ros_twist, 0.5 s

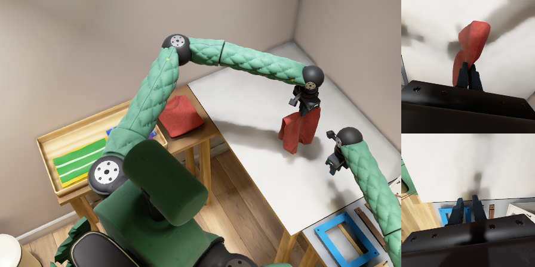R 743 -221 178, -1 0 -100, 98 -19 -1, 20. L 843 10 249, 0 0 -100, 35 93 0, 4. Base. Camera -186 -424 1620, 41 41 -82, 67 -74 -4

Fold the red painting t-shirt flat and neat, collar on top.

right_twist: {linear: {x: 0.000, y: 0.000, z: 0.000}, angular: {x: 0.00, y: 0.00, z: 0.00}}
right_gripper: {position: 0.020}
left_twist: {linear: {x: 0.053, y: -0.014, z: 0.000}, angular: {x: 0.00, y: -0.01, z: 0.61}}
left_gripper: {position: 0.003}
cmd_vel: {linear: {x: 0.000, y: 0.000}, angular: {z: 0.000}}
